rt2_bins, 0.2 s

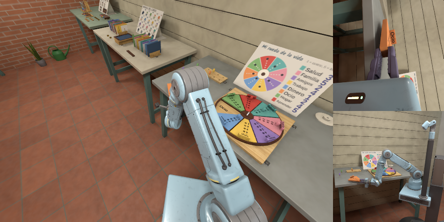R 621 267 882, 98 20 0, -1 7 100, 14. Base. Camera 17 197 1449, 64 11 -76, 16 -99 0

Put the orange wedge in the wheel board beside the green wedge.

0 133 129 154 84 119 124 254 128 128 128
